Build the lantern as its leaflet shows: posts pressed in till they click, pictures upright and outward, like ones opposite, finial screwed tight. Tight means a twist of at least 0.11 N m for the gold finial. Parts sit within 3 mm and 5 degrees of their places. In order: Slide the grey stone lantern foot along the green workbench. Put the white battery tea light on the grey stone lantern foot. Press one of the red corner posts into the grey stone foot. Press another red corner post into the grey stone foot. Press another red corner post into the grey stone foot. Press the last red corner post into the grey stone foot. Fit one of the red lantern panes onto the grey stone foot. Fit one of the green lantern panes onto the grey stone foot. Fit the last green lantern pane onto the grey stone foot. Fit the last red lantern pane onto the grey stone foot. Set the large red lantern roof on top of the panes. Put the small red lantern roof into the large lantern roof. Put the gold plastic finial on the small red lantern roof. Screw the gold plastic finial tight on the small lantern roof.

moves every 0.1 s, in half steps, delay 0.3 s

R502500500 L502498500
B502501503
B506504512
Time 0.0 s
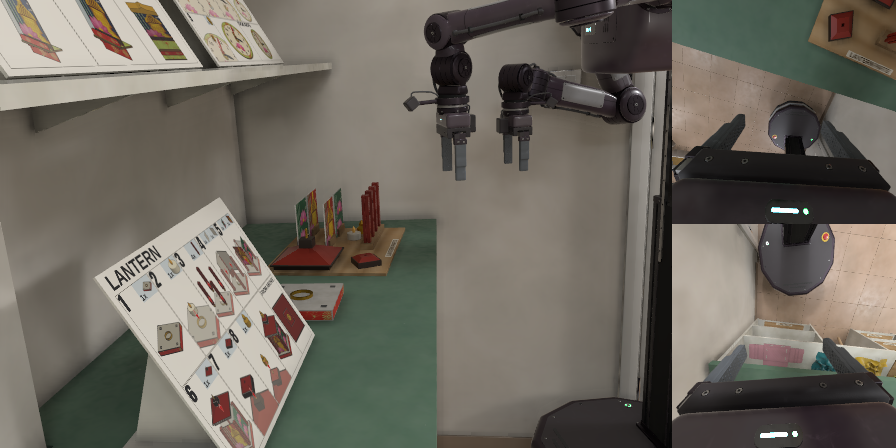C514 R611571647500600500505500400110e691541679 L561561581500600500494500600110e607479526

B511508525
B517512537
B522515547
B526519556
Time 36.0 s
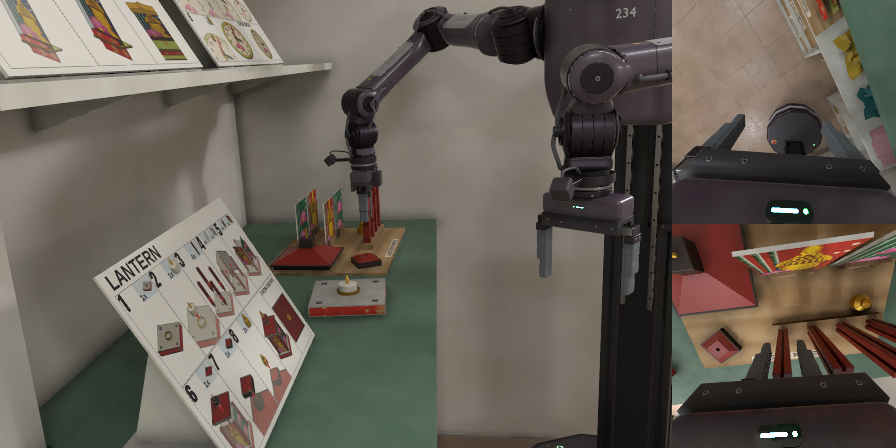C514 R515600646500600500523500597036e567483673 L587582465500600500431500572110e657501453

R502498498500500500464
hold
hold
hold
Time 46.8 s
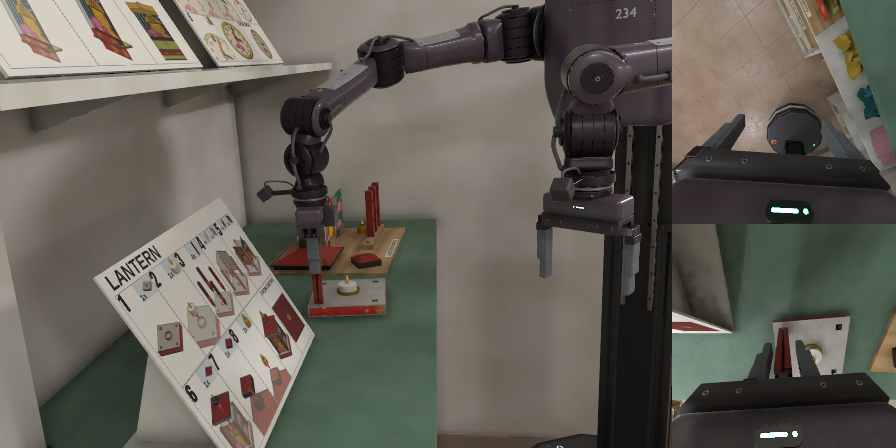C514 R486591543501600500506500600033e527498600 L587582465500600500431500572110e657500453

R529446544e502450547
R538460562500504500500e506460565
R546474579500506500500
R549488589500506498500
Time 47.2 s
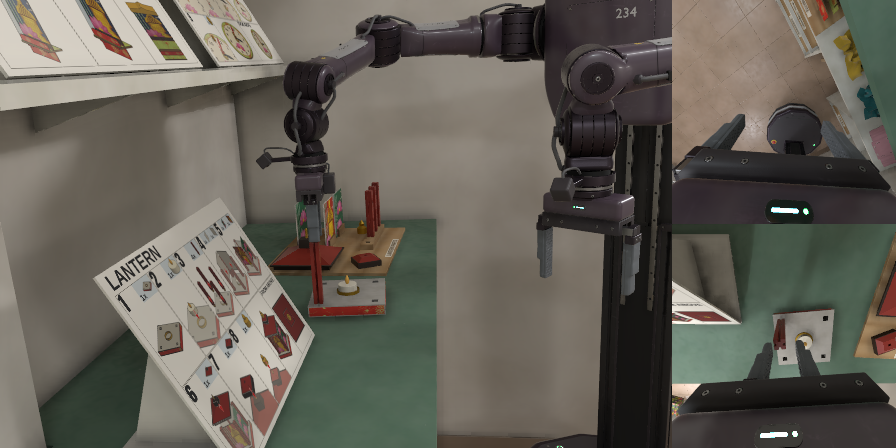C514 R489578546500600500507500600033e527486609 L587583465500600500431500572110e658501453

R548502593500506498500
R542512594502506500503
R530516597502506500500
R519514599500508500500
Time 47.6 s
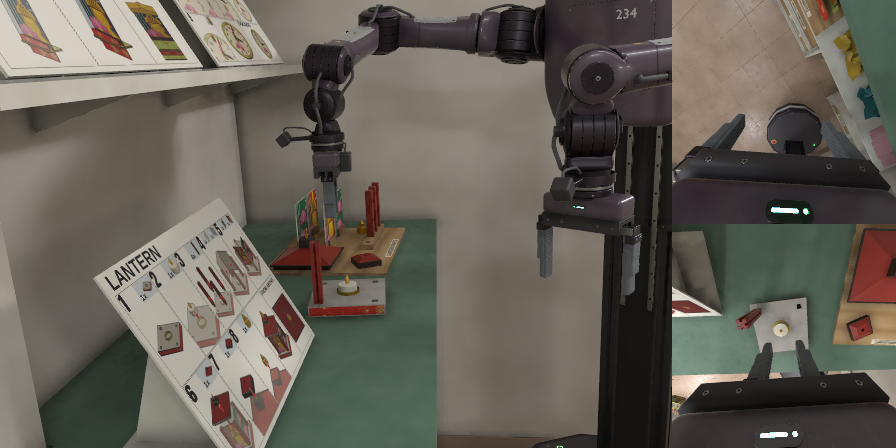C514 R498573564501600499511501599033e531485631 L587582465500600500431500572110e657501453

R516512605500506500500
R518508605500504500500
R520506606500504500500
R520504606
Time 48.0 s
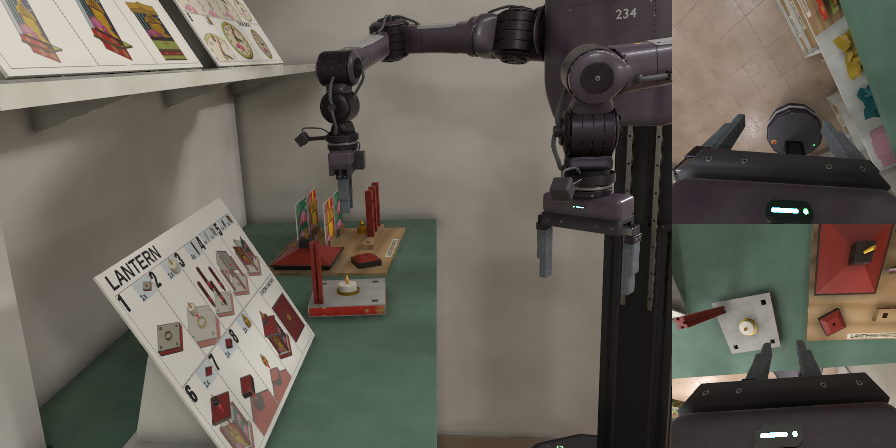C514 R504577586500600499516500599036e541490650 L586582465500600500431500572110e657501453

R520500606502502500500
R520496608502504500500e566510551
R520494606e565494545
R523496604500502500500e562482538
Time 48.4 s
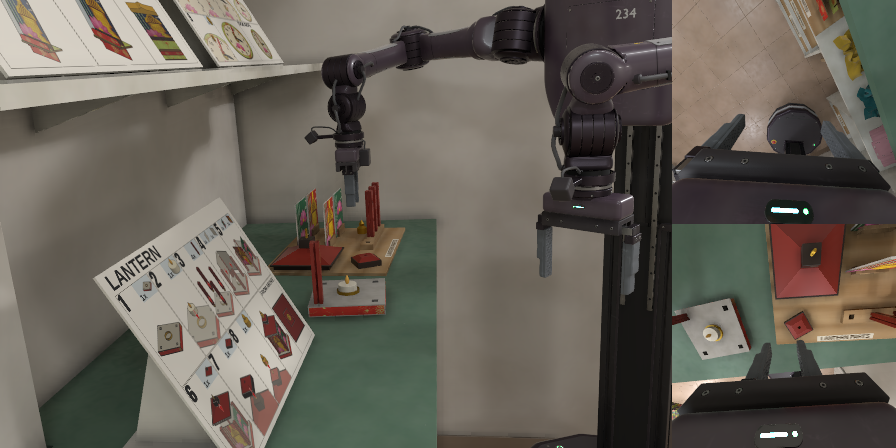C514 R508579609500600499519501598036e556496666 L587582465500600500431500572110e657501453

R523498604e562468534
R523498600500502500500e555454523
R522496596e546446516
R521496585e537444509
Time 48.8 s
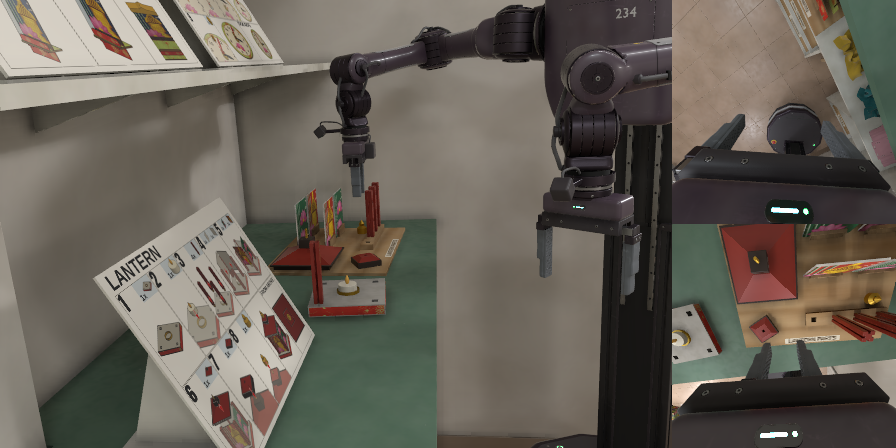C514 R513578635500600499521501598036e572493675 L587582465500600500431500572110e657501453

R517498571500502500500e528450504
R511502552e514468500
R510510534
R508514517
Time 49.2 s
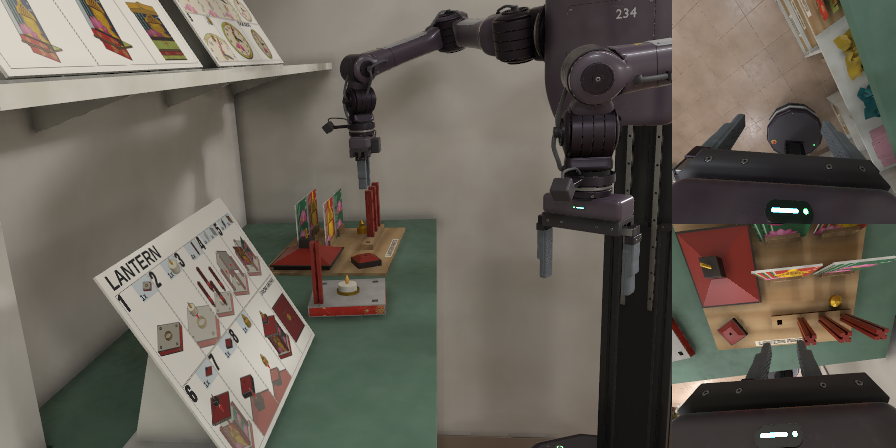C514 R517578653500600499521501598036e581481678 L587582465500600500431500572110e657501453

R505514507
R504510503
hold
hold
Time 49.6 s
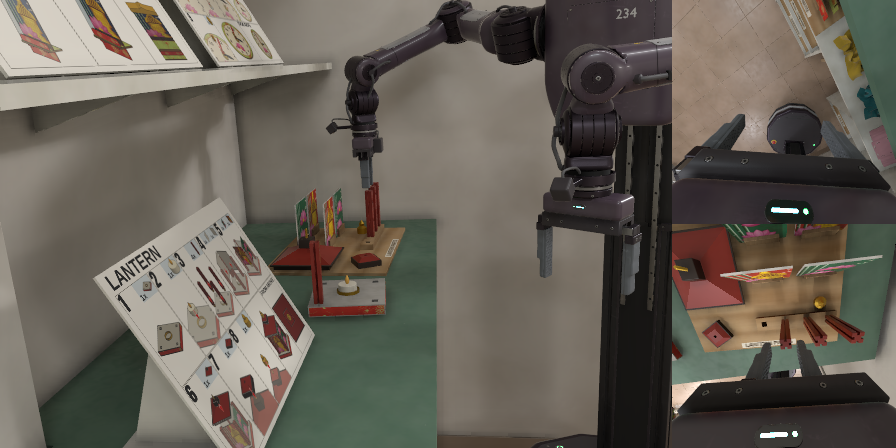C514 R518580659501600499522501598036e582480678 L587582465500600500431500572110e657501453

hold
hold
R502498498
hold
hold
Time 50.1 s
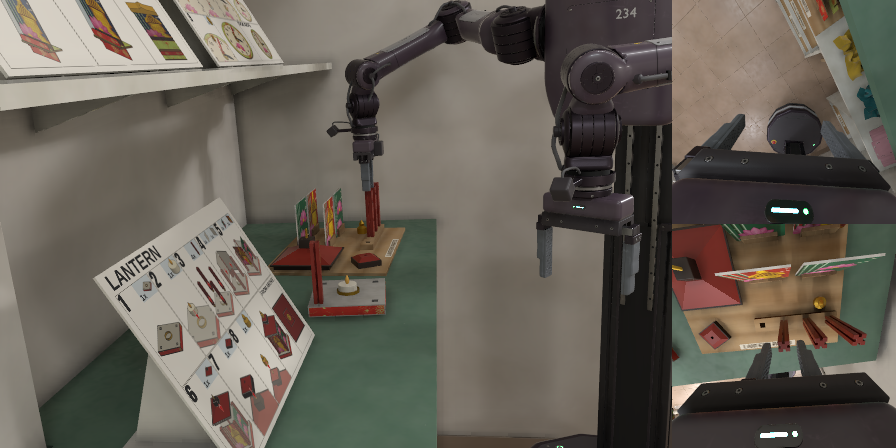C514 R518581659501600499522501597036e582480678 L587582465500600500431500572110e657501453

hold
R504510499
R504524499
R504538501
R504550501
R502552500
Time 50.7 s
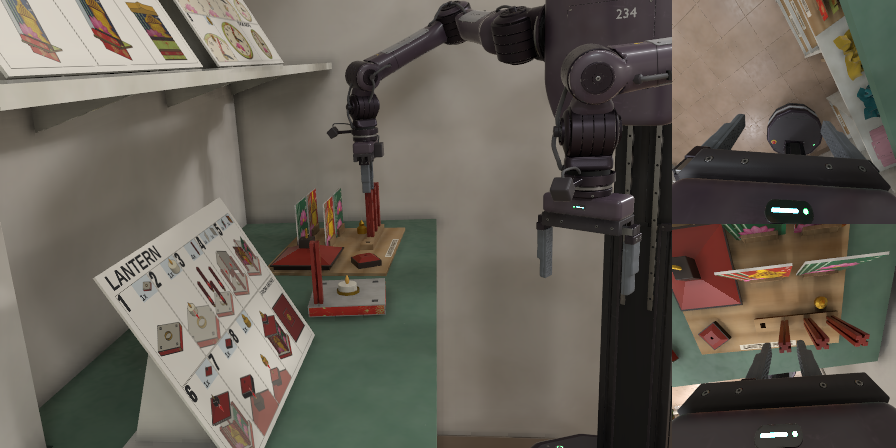C514 R518585659501600499522501597036e581480678 L587582465500600500431500572110e657501453

R502546498
R504538499
R504528501502500502500e486514496
R502518500
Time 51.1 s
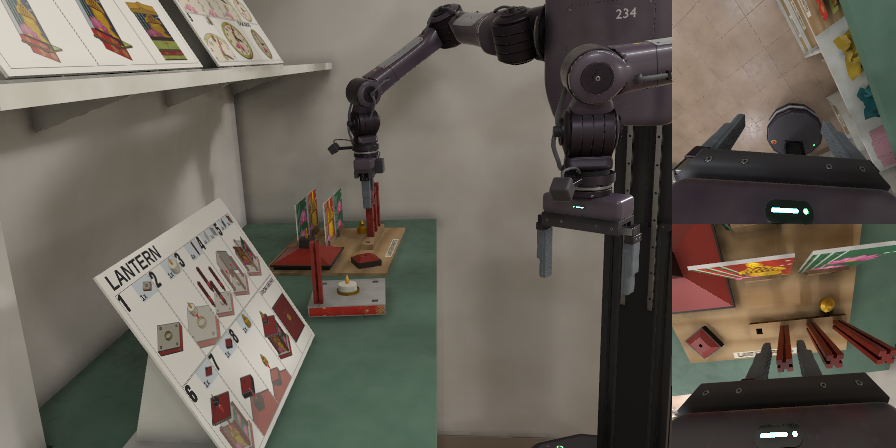C514 R518595659501600499522501598036e576482676 L586582465500600500431500572110e657501453

R502510500
R502504500
hold
hold
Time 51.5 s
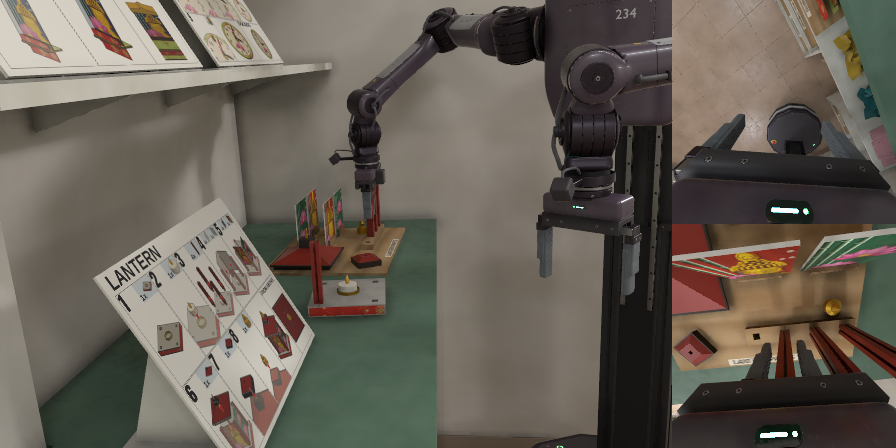C514 R518600659500600500522500598036e574484676 L587582465500600500431500572110e657501453

R504498501500500500464
hold
hold
hold
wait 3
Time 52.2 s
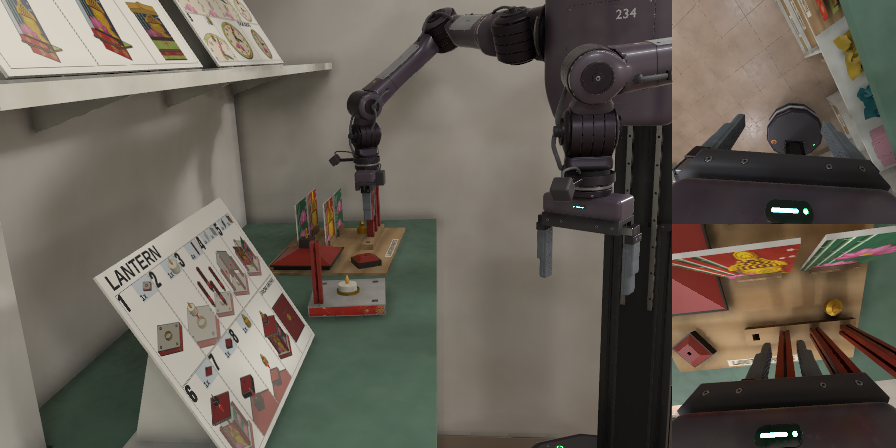C514 R518601659500600500522500598030e574484676 L587582465500600500431500572110e657501453

hold
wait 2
R502482498
R502468498
R503466496498504500500
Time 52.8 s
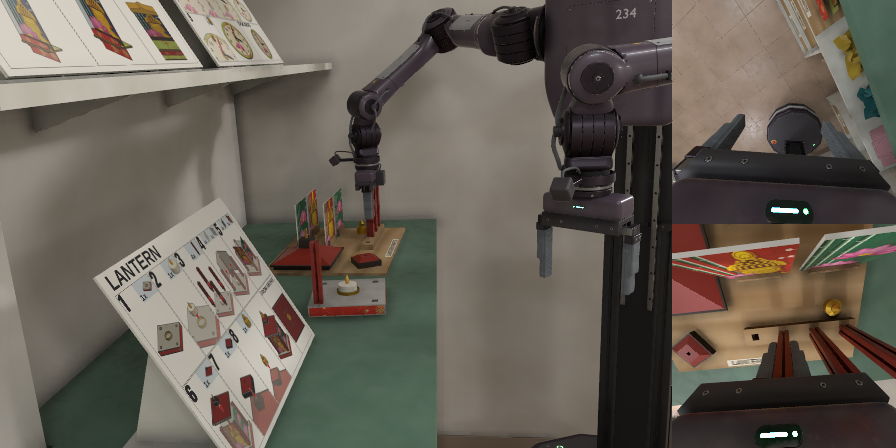C514 R518601659500600500522500598018e574484676 L587582465500600500431500572110e657501453

R501474490498510500500
R499480474500518500500
R496484451500524500500
R495484427500530500500
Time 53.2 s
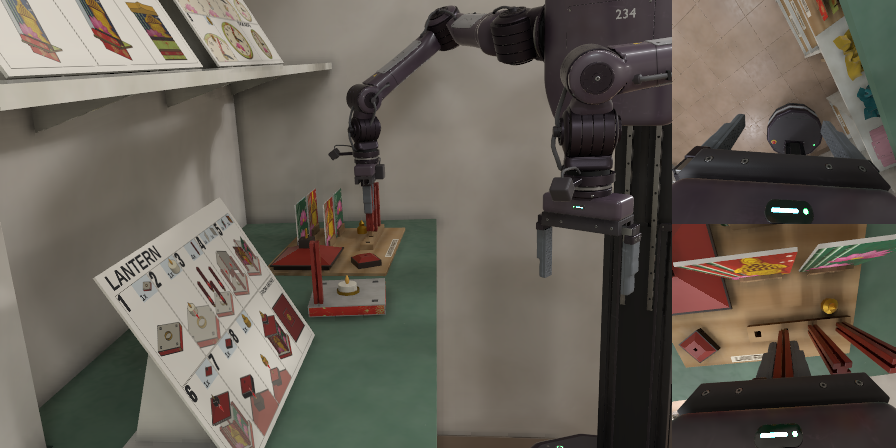C514 R518595658500600499524500597018e576483676 L587582465500600500431500572110e657501453

R494482408500532500500e465524487
R495482399500532500500e460528485
R493484398500532500500
R493484398500532500500
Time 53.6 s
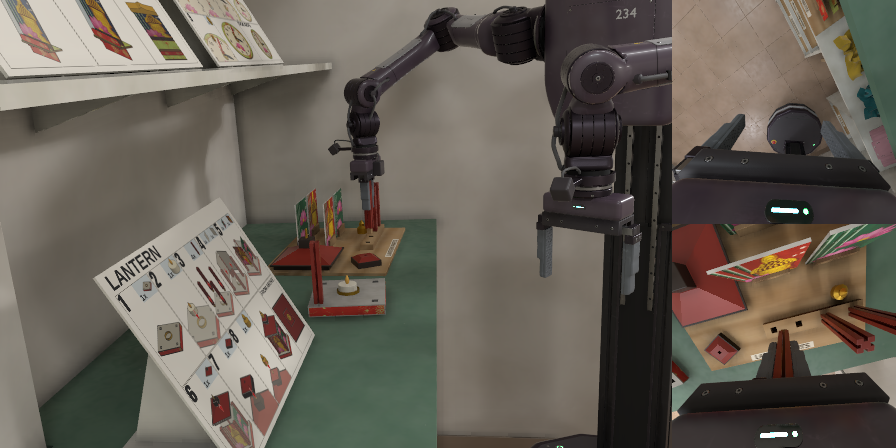C514 R516591643500600499546500589018e573486675 L586582465500600500431500572110e657501453

R493482396500532500500
R495482397500532500500
R502482395500532500500
R506482396500532500500
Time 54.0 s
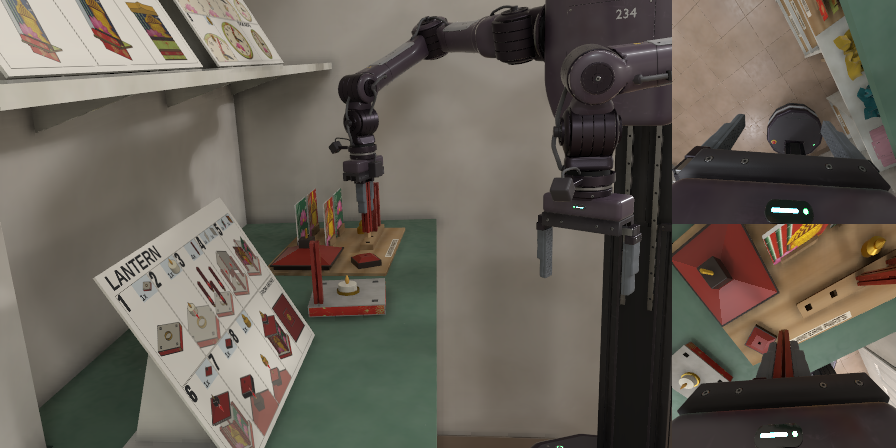C514 R514588620500600500566500575018e561490669 L587582465500600500431500572110e657501453

R512486397500534500500
R512494397500534500500
R510504396500536500500
R505508398500536500500e442514418
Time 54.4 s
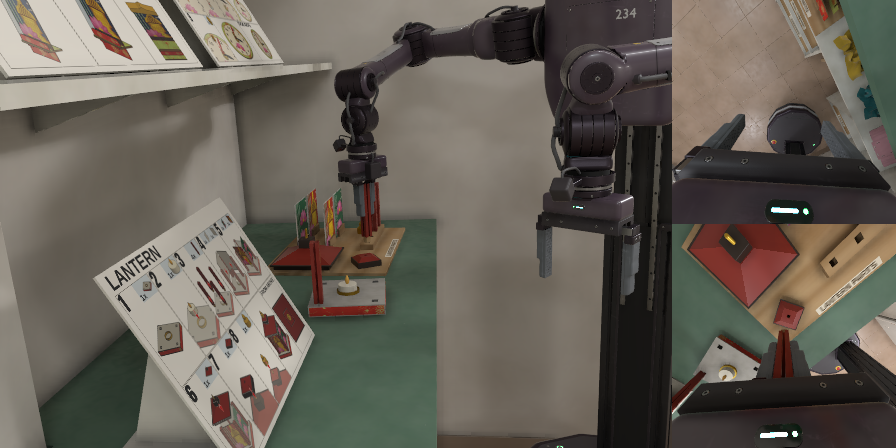C514 R514585597500600500582500557018e548493659 L586582465500600500431500572110e657501453

R503508398500534502500e447510410
R503508398500534502500
R503512398498534500500
R503514404498532500500
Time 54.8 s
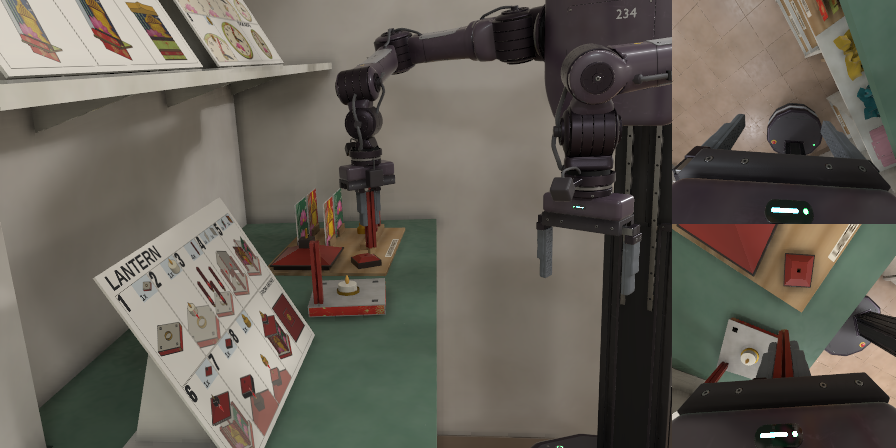C514 R515586574500600500594500533018e536496641 L586582465500600500431500572110e657500453

R502514411500530500500e476504406
R499512427500526502500e483496417
R500508441500520502500
R501508460500516500500
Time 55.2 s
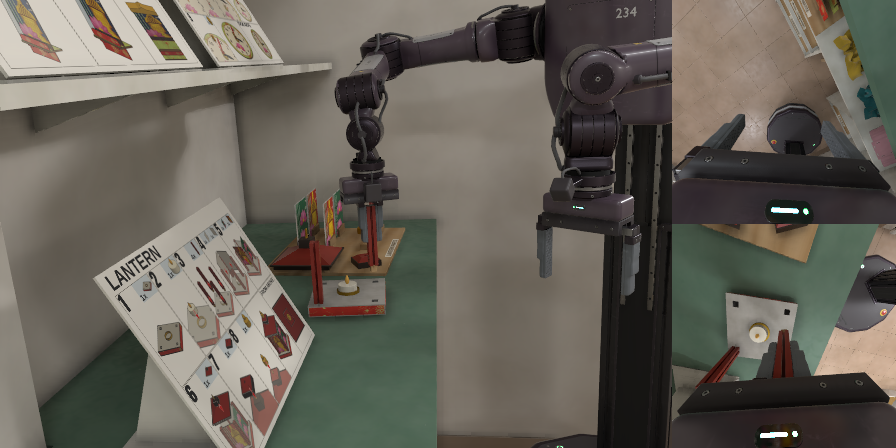C514 R515589555500600500599500512018e529499621 L587582465500600500431500572110e657500453

R502506472500512500500
R500508482498508502500
R501510490498506502500
R503510496
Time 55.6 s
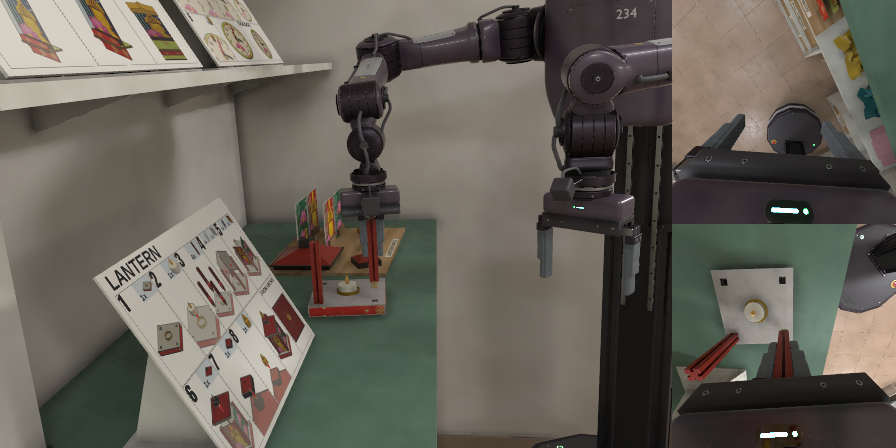C514 R514592543500600500600500496018e527500611 L587582465500600500431500572110e657501453

R502508500
R502506502
R504504503
hold
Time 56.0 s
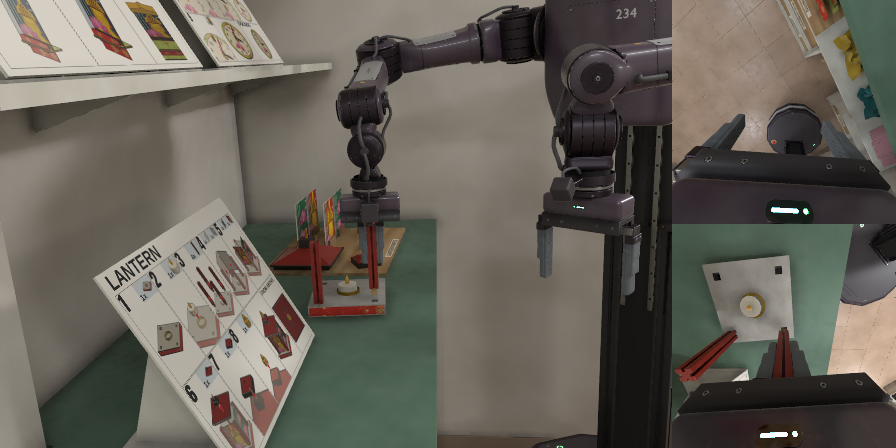C514 R514594541499600499600501493018e527501610 L587582465500600500431500572110e657501453

hold
R502498500
hold
hold
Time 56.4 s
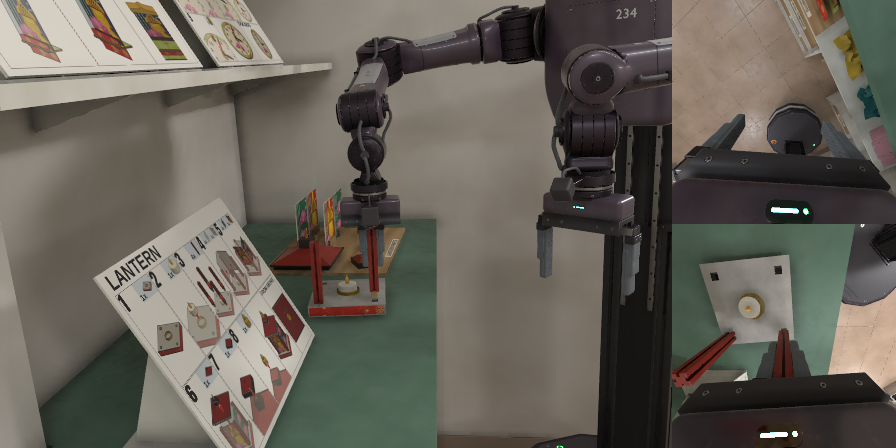C514 R514595541499600500600500493018e527501610 L587582465500600500431500572110e657501453

R502500500
R502502500
R502506500
R502508500
R502508502
R502508502
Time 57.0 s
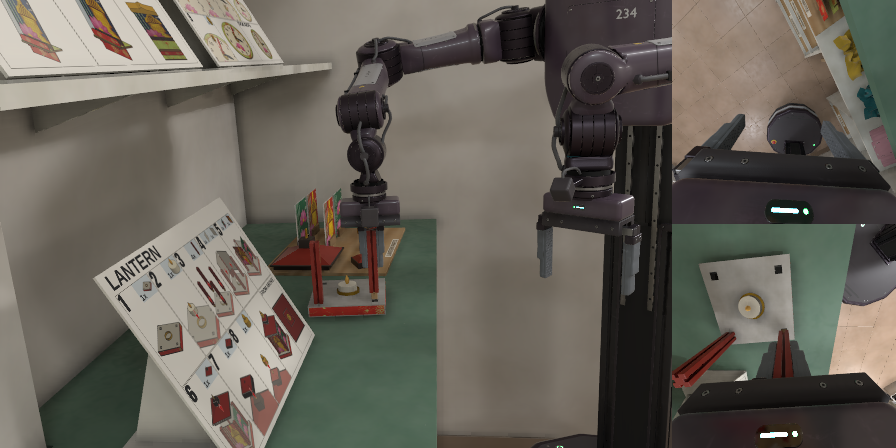C514 R514596541500600500600500493018e527502609 L587582465500600500431500572110e657501453

R502510502
R502512500
R502510500
R502510500
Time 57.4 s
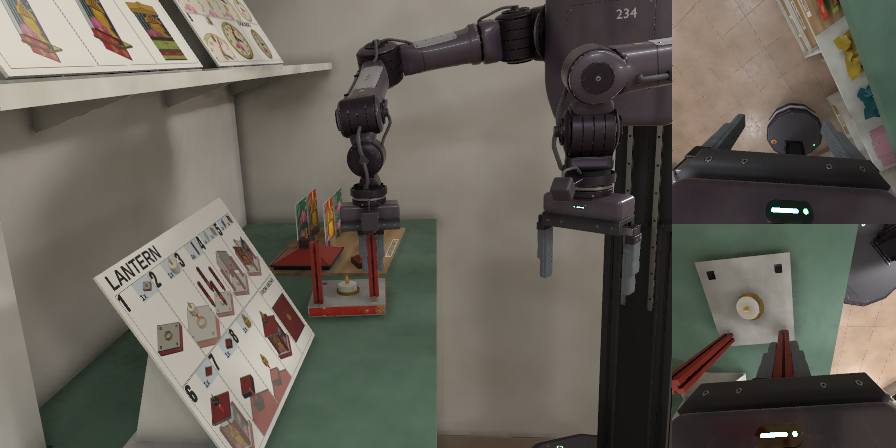C514 R514598541500600499600500493018e528503609 L587582465500600500431500572110e657501453

R502508500
R502510500
hold
R502498500500500500500
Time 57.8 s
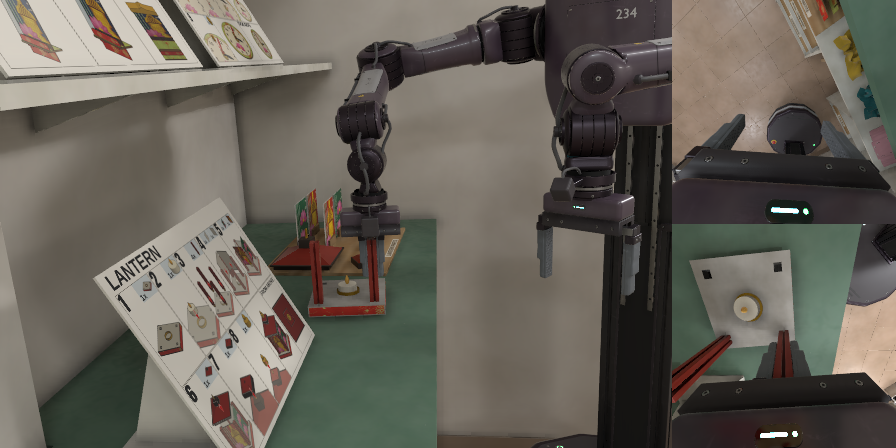C514 R514600541500600500600500493018e528504608 L587582465500600500431500572110e657501453

hold
hold
hold
hold
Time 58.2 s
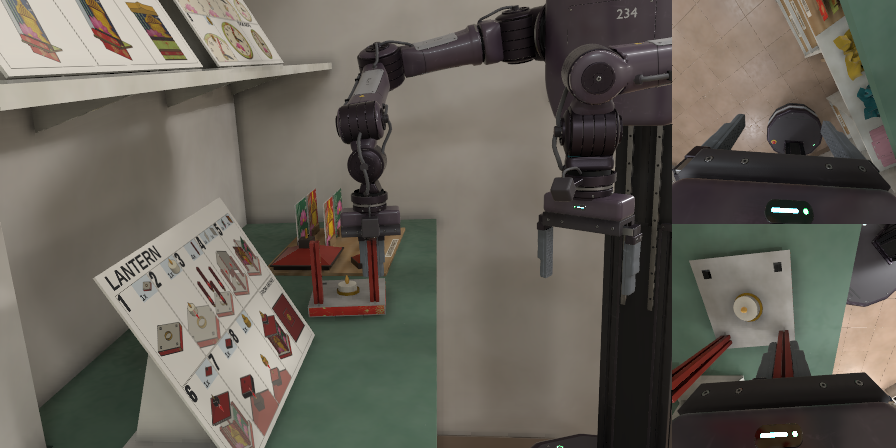C514 R514600541500600500600500493018e528504608 L586583465500600500431500572110e657501453

hold
hold
R502496500
hold
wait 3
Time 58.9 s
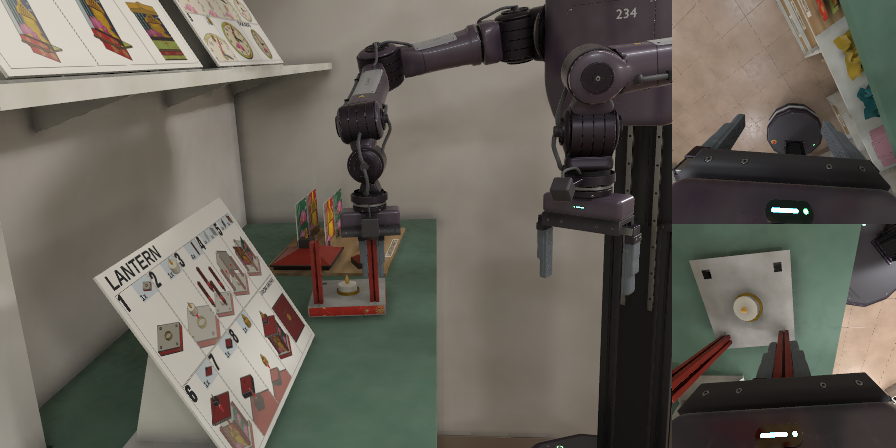C514 R514600541500600500600500493018e528504608 L587582465500600500431500572110e657501453

hold
R502496500500500500515
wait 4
R504498503
hold
hold
R504490503
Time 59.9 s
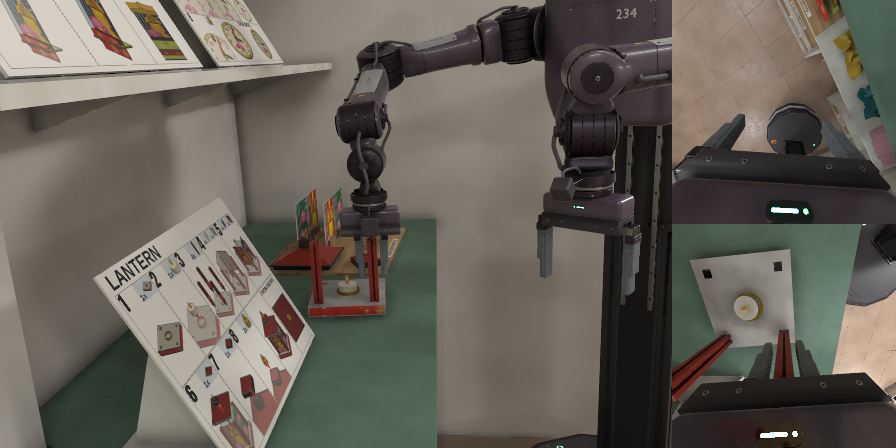C514 R514600541500600500600500493033e528504608 L587582465500600500431500572110e657501453

R504476501
R502462500
R504452503
R503452508e497466506
R502464516e497466506
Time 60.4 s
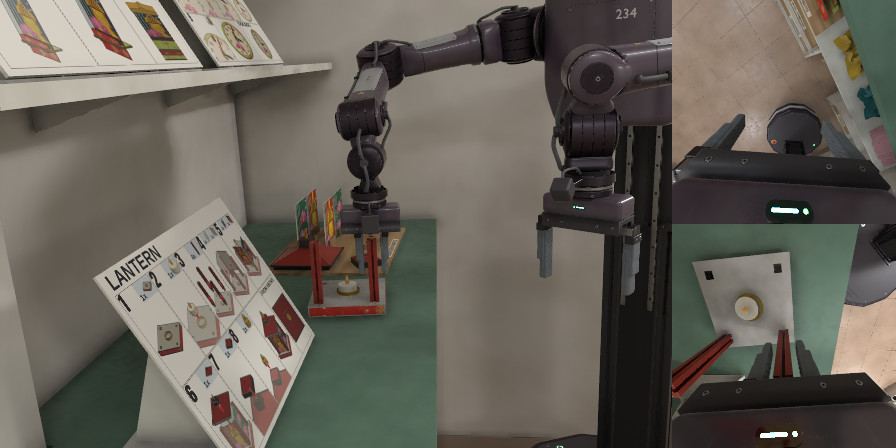C514 R514597541500600500600500493033e527502609 L587582465500600500431500572110e657501453

R504478531e498470516
R507486551500502500500e501478536
R510486574
R510486594500502500500
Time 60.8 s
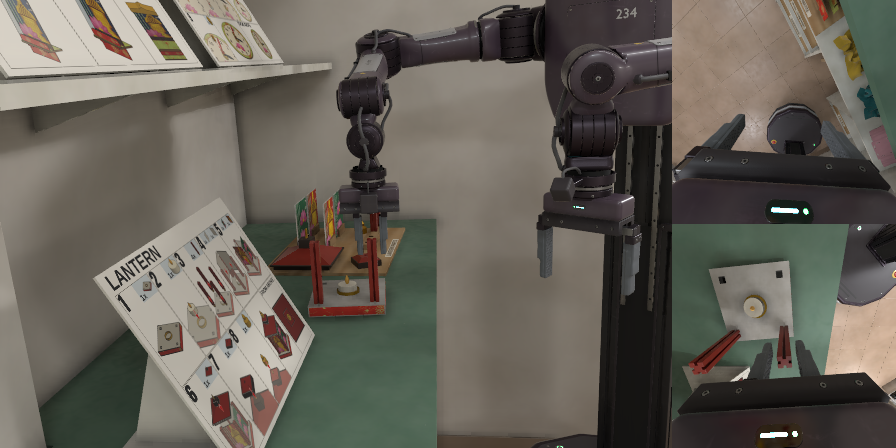C514 R514588544500600500600500493033e527495613 L587582465500600500431500572110e657501453

R509490604500502500500
R507488604500502500500
R509488604500504500500
R511488604
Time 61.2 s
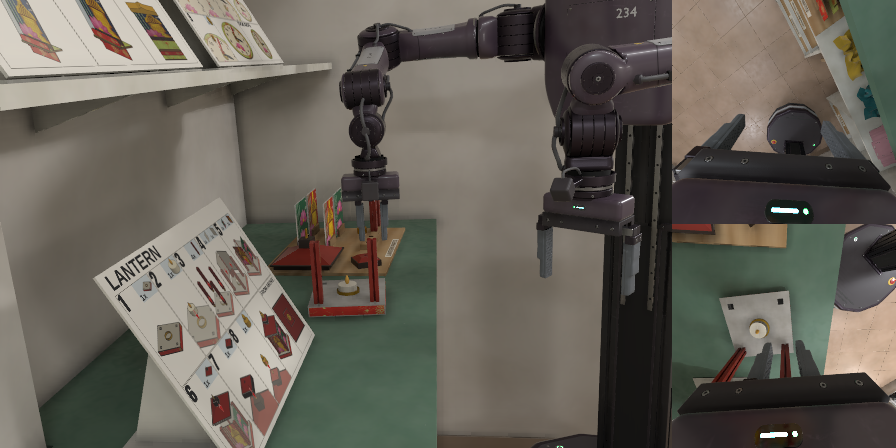C514 R516585563500600500600500491033e531493632 L587582465500600500431500572110e657500453

R509488604502502500503
R507490602502502500500
R507490604500502500500
R508490606500504500500
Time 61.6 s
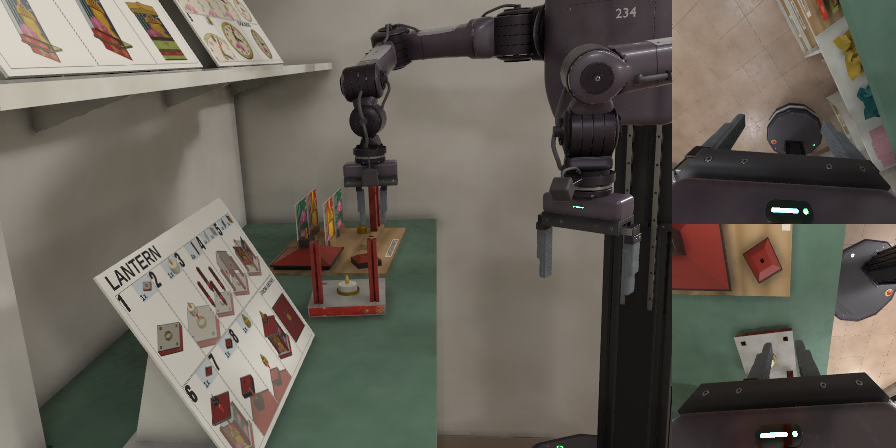C514 R517583587499600500599500489033e543493653 L587582465500600500431500572110e657500453

R511492604
R509492602500504500500
R507488602500506500500e564478539 Le494500501
R505488603502506500500e557458528
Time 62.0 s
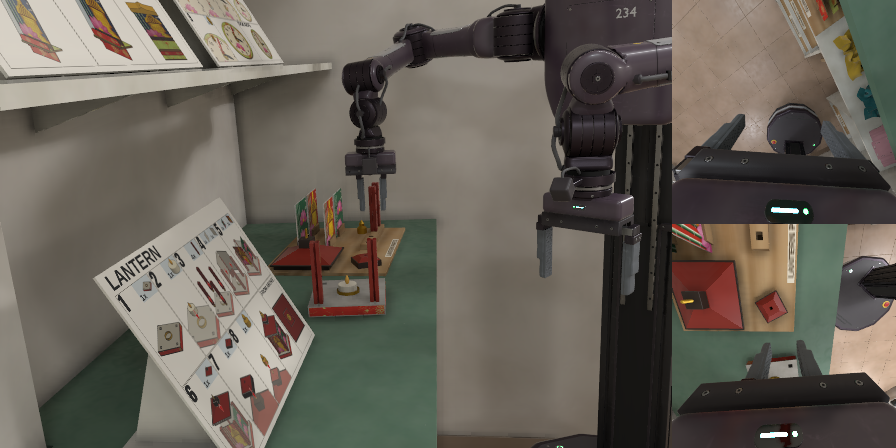C514 R519582610499600499599500487036e559493668 L587582465500600500431500572110e657500453

R504490605502504500500e550446519
R502490605500504500500e549450514
R502490605500504500500
R504492605500504500500
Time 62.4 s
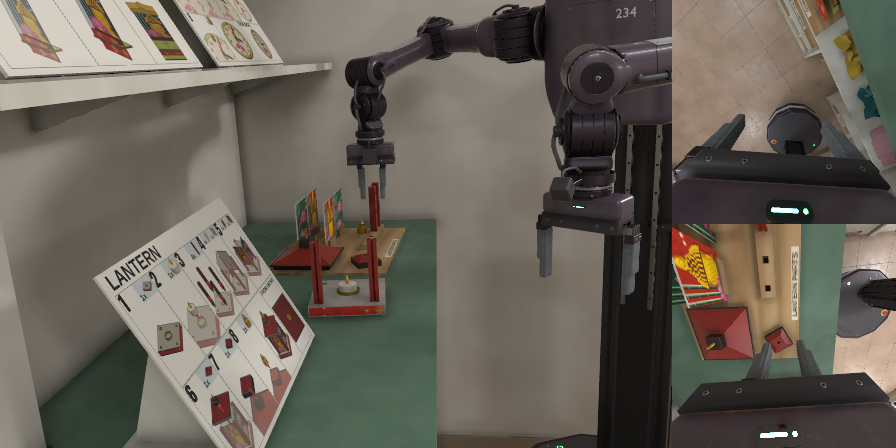C514 R520580630500600500599500484036e574485676 L587582465500600500431500572110e657501453

R507494602500504500500
R510494596500504500500
R507494584
R506496565502502502500
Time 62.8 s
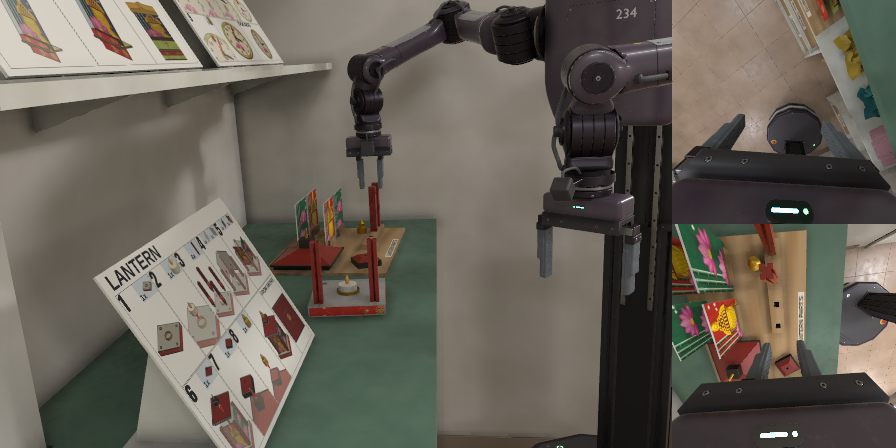C514 R520578656500600499598500481036e584478678 L587582465500600500431500572110e657501453

R502502545
R503508527500502500500
R502514514e494512501
R503514504
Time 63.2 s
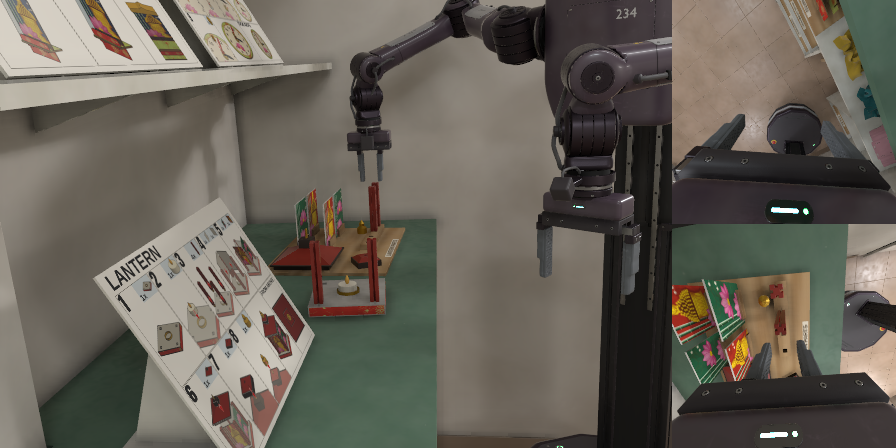C514 R521578670499600500598500479036e588476678 L587582465500600500431500572110e657501453

R504510499
hold
hold
hold
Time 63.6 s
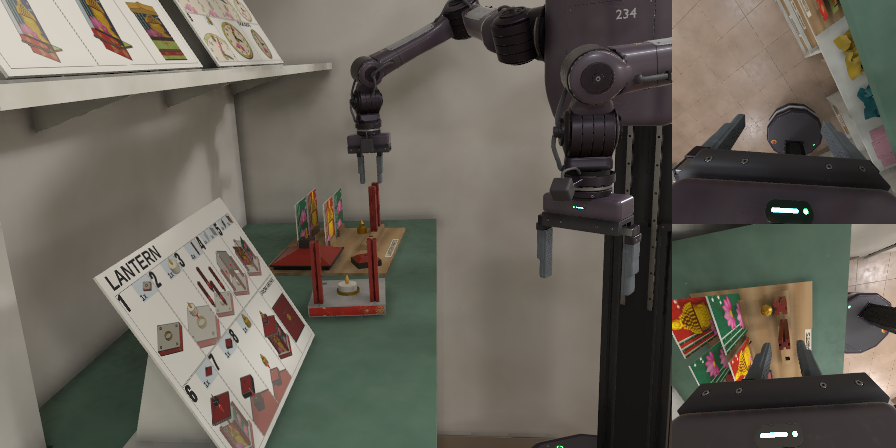C514 R521581672500600499598500478036e587477678 L586582465500600500431500572110e657501453

R502510500
R504524501
R502540500
R502550500
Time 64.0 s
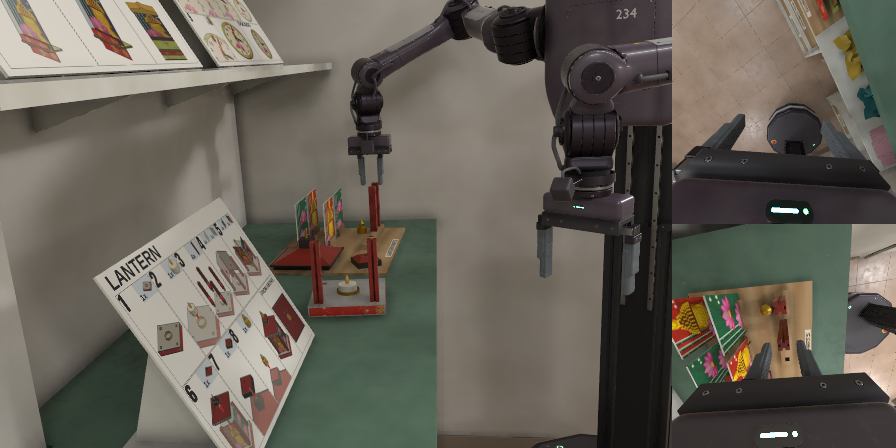C514 R521582672500600499598500478036e587478678 L587582465500600500431500572110e657501453

R502552498
R504546499
R504536501
R504528501
